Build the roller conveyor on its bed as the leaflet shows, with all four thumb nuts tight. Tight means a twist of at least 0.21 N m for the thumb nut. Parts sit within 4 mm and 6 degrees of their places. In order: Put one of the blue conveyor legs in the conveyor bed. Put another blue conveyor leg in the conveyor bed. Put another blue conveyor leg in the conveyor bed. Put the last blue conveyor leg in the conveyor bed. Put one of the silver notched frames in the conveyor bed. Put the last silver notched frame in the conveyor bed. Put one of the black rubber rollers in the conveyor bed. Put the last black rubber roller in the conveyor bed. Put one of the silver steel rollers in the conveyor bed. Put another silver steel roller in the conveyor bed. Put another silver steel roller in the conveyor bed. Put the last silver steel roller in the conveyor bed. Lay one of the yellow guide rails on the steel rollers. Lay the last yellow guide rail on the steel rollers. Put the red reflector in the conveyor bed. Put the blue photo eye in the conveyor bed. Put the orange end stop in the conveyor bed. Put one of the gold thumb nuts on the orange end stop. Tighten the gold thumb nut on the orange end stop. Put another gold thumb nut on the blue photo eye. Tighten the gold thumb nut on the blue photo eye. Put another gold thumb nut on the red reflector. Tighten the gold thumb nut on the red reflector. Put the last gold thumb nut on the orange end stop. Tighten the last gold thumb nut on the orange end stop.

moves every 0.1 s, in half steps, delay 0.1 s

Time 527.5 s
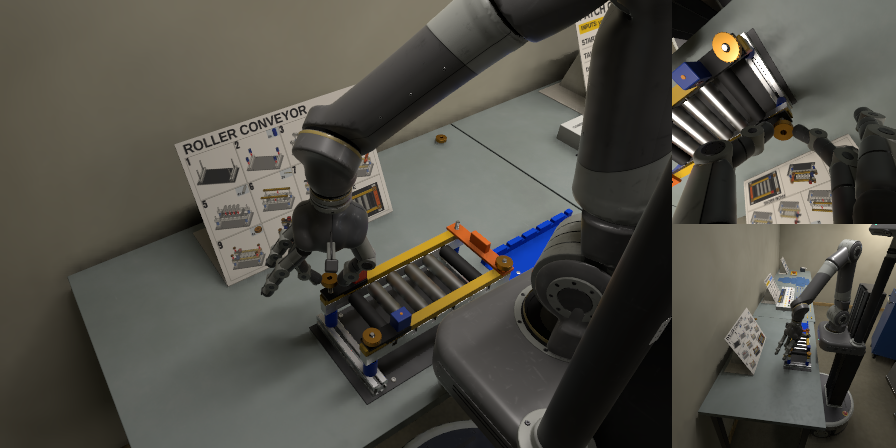C543 R495667401497600506400497503024t500474675i530599675m500522677r470599675e569534374

R503500500
hold
R502502501
R500506500
R500506500
R500506500
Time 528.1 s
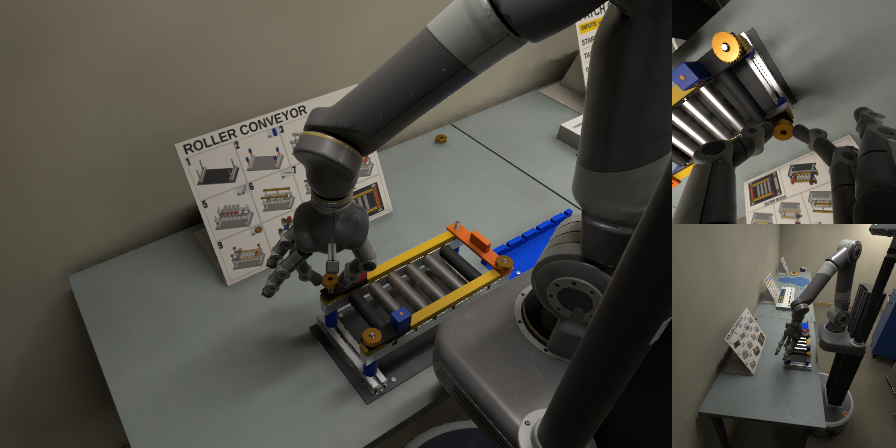C543 R495668401497600506400497503024t500474675i530599675m500522677r470599675e568534374

R500508500
R500508500
R500508500
R502508501
R502510501
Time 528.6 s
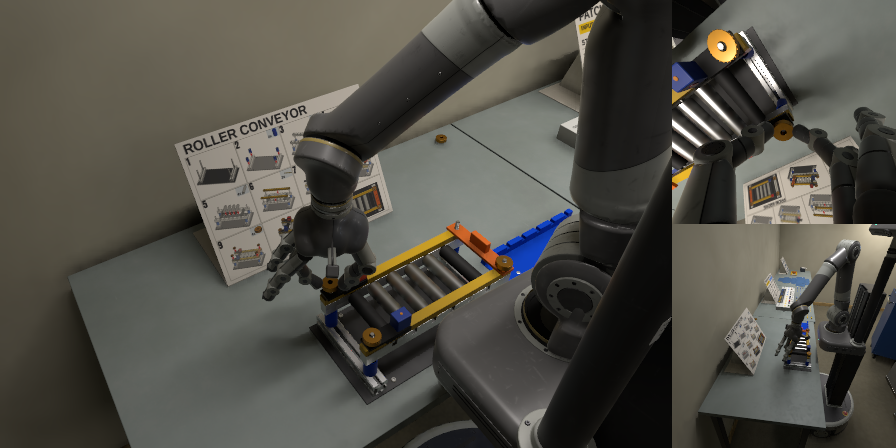C543 R495670401497600506400497503024t500474675i530599675m500522677r470599675e567534376

R501508498
R501504498
hold
hold
R501502498500522500500t500511496m500482493
R498500499500542500500t500512496m500481493
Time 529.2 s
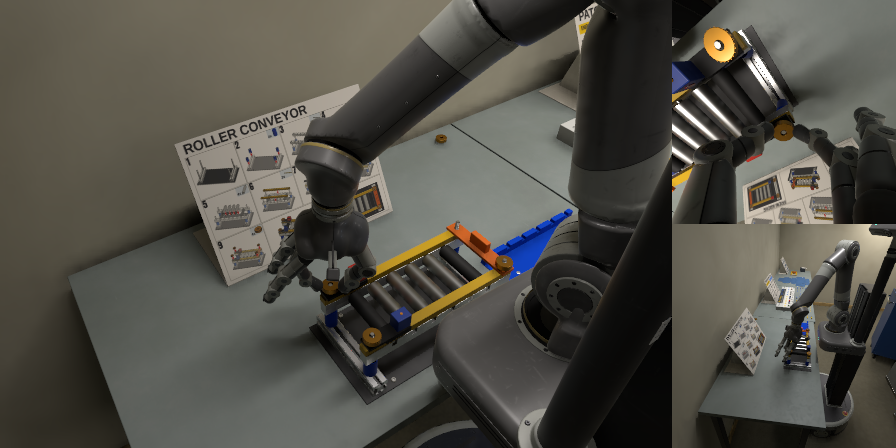C543 R495672401497600507400497505024t500475675i530599675m500522678r470599675e566534376

R498500499500550500500
R498502499500552500500
R498500499500552500500
R500500500500550500500
R500500500500550500500
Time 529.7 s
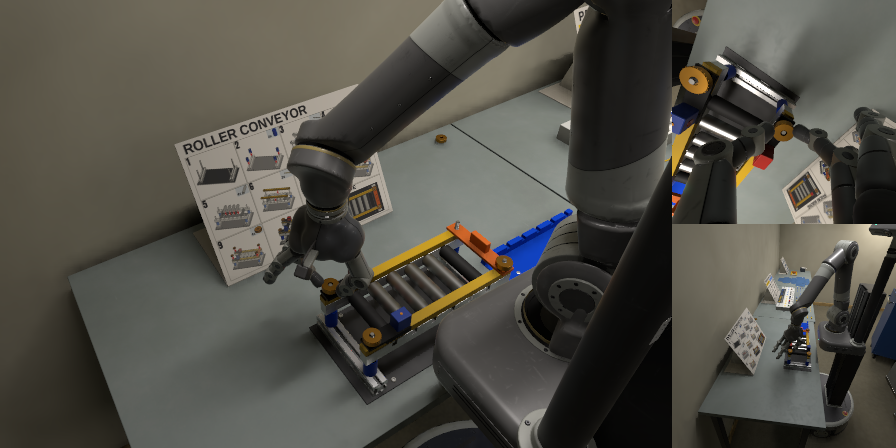C543 R494672401501600507414497551024t500475675i530599675m500522677r470599675e563535377

R500500500500548500500
R500502500500528500500
hold
R501500498500502500500
hold
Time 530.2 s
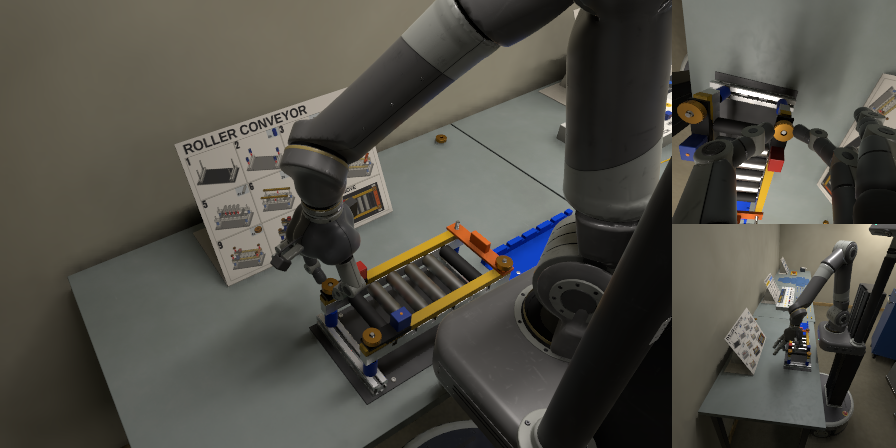C543 R494672402502600507431497572024t500475675i530599675m500522677r470599675e562535378

hold
R500502500t500509497m500485495
R499502502t500503499m500495499
R498500503497500500500t500499500m500501500
R495500506t500498500m500502500
R491500511499500502500t500497500m500503500
